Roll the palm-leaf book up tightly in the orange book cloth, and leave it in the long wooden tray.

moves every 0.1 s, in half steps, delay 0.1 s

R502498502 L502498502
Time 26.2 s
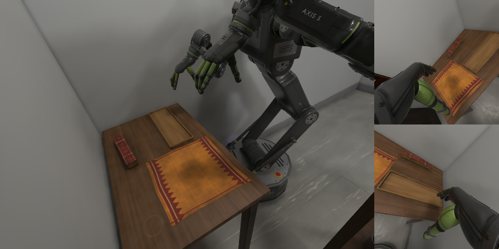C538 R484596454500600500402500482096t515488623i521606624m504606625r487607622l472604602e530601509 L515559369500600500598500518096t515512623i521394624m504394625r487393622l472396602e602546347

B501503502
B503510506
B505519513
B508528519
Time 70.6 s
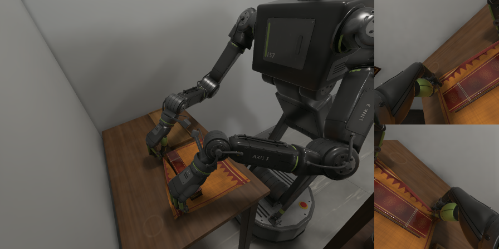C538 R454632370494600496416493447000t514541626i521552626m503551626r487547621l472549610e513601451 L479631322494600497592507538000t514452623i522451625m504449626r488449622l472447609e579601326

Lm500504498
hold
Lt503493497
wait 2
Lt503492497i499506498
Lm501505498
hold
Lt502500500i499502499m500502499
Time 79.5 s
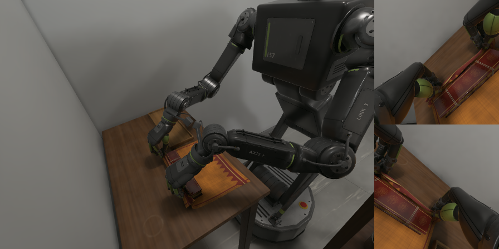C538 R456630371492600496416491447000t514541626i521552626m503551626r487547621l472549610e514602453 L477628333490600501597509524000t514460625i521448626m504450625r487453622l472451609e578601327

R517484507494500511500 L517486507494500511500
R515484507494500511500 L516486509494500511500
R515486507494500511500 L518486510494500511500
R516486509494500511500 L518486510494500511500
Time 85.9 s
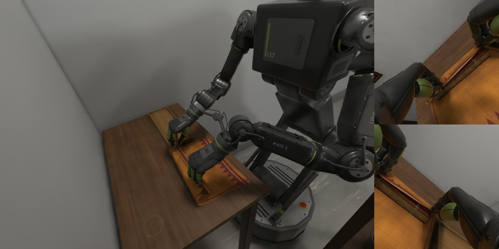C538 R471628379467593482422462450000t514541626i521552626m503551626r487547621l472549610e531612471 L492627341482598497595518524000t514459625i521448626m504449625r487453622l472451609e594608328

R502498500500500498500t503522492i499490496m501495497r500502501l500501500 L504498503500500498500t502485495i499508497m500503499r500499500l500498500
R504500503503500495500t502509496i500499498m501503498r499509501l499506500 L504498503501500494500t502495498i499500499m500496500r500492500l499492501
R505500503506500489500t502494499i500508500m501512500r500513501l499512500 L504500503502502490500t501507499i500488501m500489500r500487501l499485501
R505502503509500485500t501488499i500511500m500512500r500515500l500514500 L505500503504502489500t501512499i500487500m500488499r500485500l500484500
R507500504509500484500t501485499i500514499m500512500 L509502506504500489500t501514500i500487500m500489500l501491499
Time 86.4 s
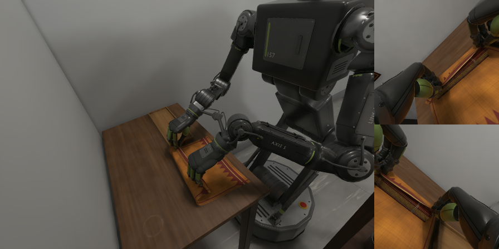C538 R472628380471594484420467450000t514542625i521555626m504555625r487554622l471554610e530611470 L492627341486599498596514523000t514459624i521445626m504446625r487446622l471444610e592608328

R513500505510500482500t500486500i500508500m500505500r500507500l500507500 L509500506502498488500t500508500i500495499r500494499l501494499
R515502507509500484500t500488500i500503499r500503500l501504500 L511500506502498488500i500499499
R513498507507500485500t500497500i500499500 L513498507502500490500
R515496507507500487500t500502501 L515498507504500491500i500501500r500499500
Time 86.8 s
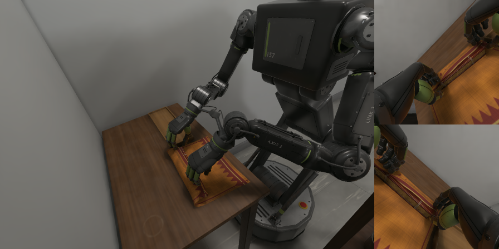C538 R474629381483598491417481448024t515526624i521566626m504565625r487565622l472566610e527610467 L494628342495600500597505524021t515471624i521434626m504435625r487436621l472433609e589607328

R516496509507500487500 L515498507504498491500
R516498509506500489500 L511498504501498494500
R515498507504500493500 L509498504501498496500
R511498504 L507498504
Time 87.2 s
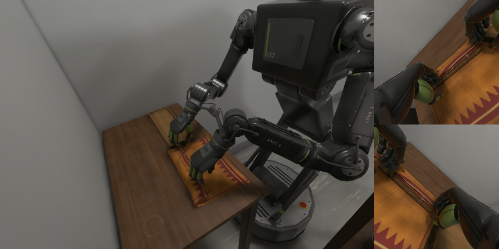C538 R478629383493600496415492447022t515528625i521565625m504565625r487565622l473567610e526610466 L497628344501600502597498525021t515471624i521435626m504435625r487435621l472432609e589607328

R505500503500500498500 L505496503500500498500
hold
R502498502
hold
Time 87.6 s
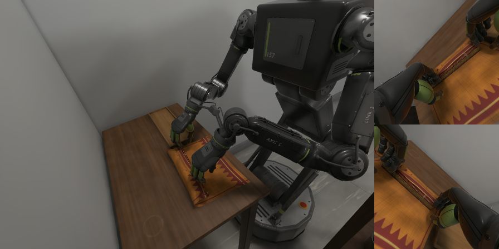C538 R479629384495600497415494447022t515528625i521565625m504565625r487565622l473567610e526610466 L498628344503600503597496526021t515471624i521435626m504435625r487435621l472432609e588607328

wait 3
R503498496 L502498498 B500499500
R505498493 L505498493 B500497500
R506498491 L508498489 B500494500
R508498489 L508498489 B500492500
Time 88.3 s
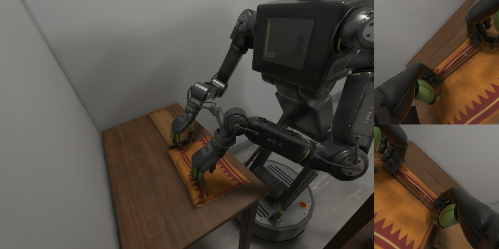C538 R479629383495600497415494447022t515528625i521565625m504565625r487565622l473567610e526610466 L498628344503600503597496526021t515471624i521435626m504435625r487435621l472432609e589607328

R511498486500500500500 L509498487 B500490500
R512498482 L512500482 B500489500
R513498478 L515500476 B500487500
R515498474 L515498474 B500486500
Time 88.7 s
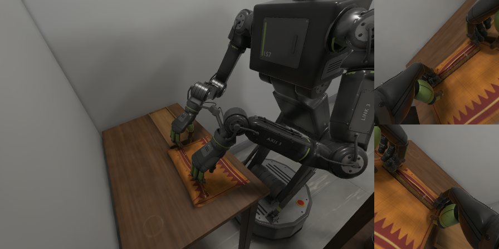C538 R479629384495600497415494447022t515528625i521565625m504565625r487565622l473567610e524610466 L498628344503600503597496526021t515471624i521435626m504435625r487435621l472432609e589607330

R515498474 L515496476 B500485500
R515496474 L515496474 B500485500
R515498474e496498477 L515498474 B500485500
R515498474 L515500476 B500485500
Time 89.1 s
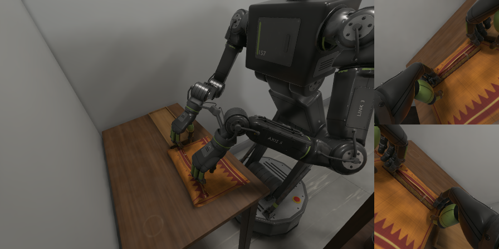C538 R479629383495600497415494447022t515528625i521565625m504565625r487565622l473567610e522611466 L499628344503600503597496526021t515471624i521435626m504435625r487435621l472432609e590606332

R515498476 L515498474 B500485500
R513498478 L513496478 B500487500
R512498480 L512498480 B500488500
R512498482 L512498482 B500490500
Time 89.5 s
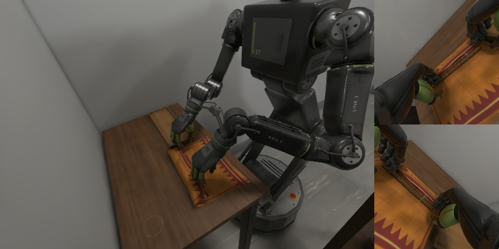C538 R479629383495600497415494447022t515528625i521565625m504565625r487565622l473567610e519611467 L498628344503600503597496526021t515471624i521435626m504435625r487435621l472432609e591605335

R511498486 L509498484 B500491500
R508498489 L508498489 B500493500
R505498493 L505498495 B500495500
L502498498
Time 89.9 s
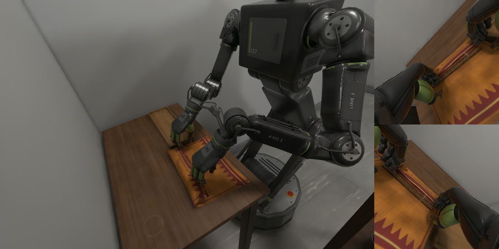C538 R479629383495600497415494447022t515528625i521565625m504565625r487565622l473567610e518611468 L499628344503600503597496526021t515471624i521435626m504435625r487435621l472432609e591604337

hold
hold
hold
Le495518527
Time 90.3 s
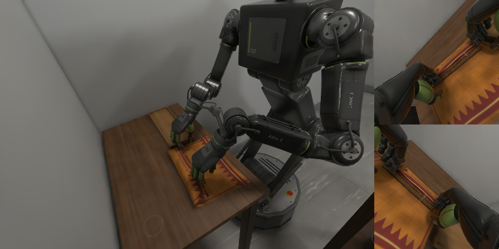C538 R479629383495600497415494447022t515528625i521565625m504565625r487565622l473567610e518611468 L498628344503600503597496526021t515471624i521435626m504435625r487435621l472432609e591604337

Le489532555
Le485534566
Le483530566
Le481524566
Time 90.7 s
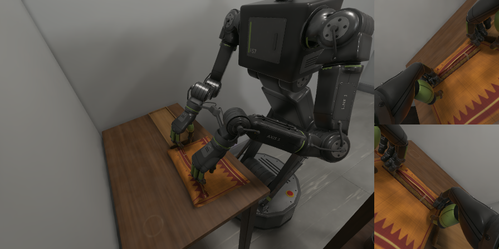C538 R479629383495600497415494447022t515528625i521565625m504565625r487565622l473567610e518611468 L498628344503600503597496526021t515471624i521435626m504435625r487435621l472432609e590610347

Le479520567
Le482512547
hold
hold
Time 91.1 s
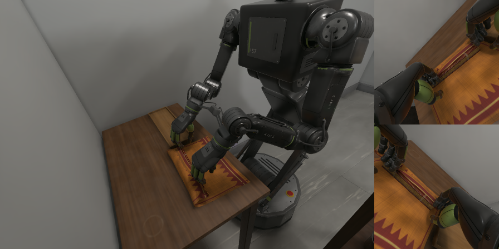C538 R479629383495600497415494447022t515528625i521565625m504565625r487565622l473567610e518611468 L498628344503600503597496525021t515471624i521435626m504435625r487435621l472432609e586614360

hold
hold
hold
Re523508488
Re541514480
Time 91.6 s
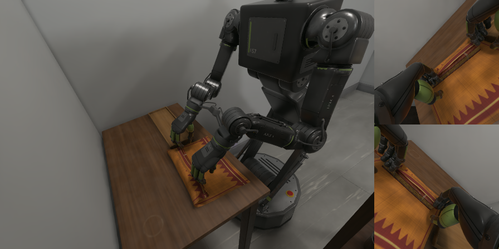C538 R479629383495600497415494447022t515528625i521565625m504565625r487565622l473567610e518611468 L498628344503600503597496526021t515471624i521435626m504435625r487435621l472432609e586614360

Re532510484
hold
hold
R502498500t500497500i500503500m500503500r500503500l500504500 L500494500
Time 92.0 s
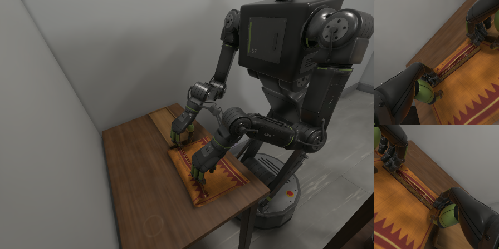C538 R480629383495600497415494447022t515528625i521565625m504565625r487565622l473567610e524613465 L499628344503600503597496526021t515471624i521435626m504435625r487435621l472432609e586614360

R502496500497502504500t500495500i500505500m500506500r500506500l500506500e491498506 L502490498500498500500e503496484
R504492499496502507500m500505500 L505488495500496502500
R507488497494502511500e489498512 L508486491498496502500e506494479
R512488492491504515500e487498516 L508484489498496502500
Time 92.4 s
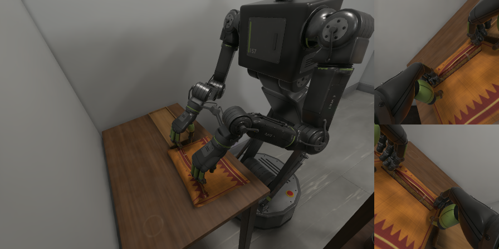C538 R479629383492600496415491448030t515524625i521569625m504570625r487570622l473572610e523613466 L499627343503600503596497527021t515471624i521435626m504435625r487435621l472432609e586614358

R510488490488506518500e487498516 L509482487500496502500
R509494485488508520500 L509484487500494500500
R507500483487510522500 L508484489500494500500
R508502479487508522500 L508484489498496502500
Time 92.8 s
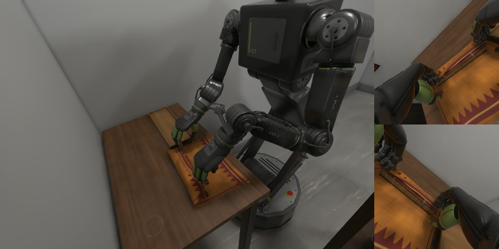C538 R481627380479597489415476453032t515523625i521570625m504570625r487571622l473573610e522613469 L500624340502600502595498531021t515471624i521435626m504435625r487435621l472432609e587613355

R509502477487508522500 L511484488498496502500
R505504476489508522500 L510484490500496502500
R501504476489508522500e509500487 L508486491500496502500
R499506475490506518500 L506488491498496500500
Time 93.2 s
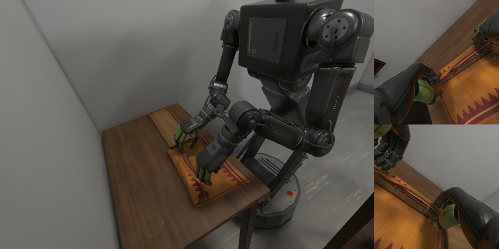C538 R481628375462591482418458461032t515523625i521570625m504570625r487571622l473573610e527614467 L502620337500600501594499534021t515471624i521435626m504435625r487435621l472432609e588613354

R496508477493504517500 L506490491498496500500
R497512483495504513500 L505490493
R498514487496504509500 L505492495500498502500
R497514493497502505500 L505492497
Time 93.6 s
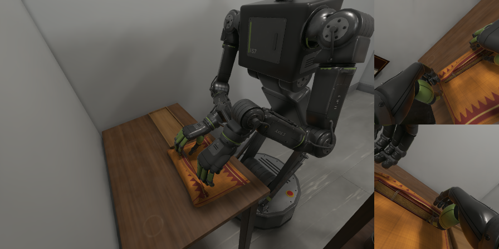C538 R480630369450584479423446467032t515523625i521570625m504570625r487571622l473573610e528614464 L503619335500600500593500536021t515471624i521435626m504435625r487435621l472432609e588612353

R496510497497500504500 L502494498498498500500
R498504500 L502496500
R500500500
hold
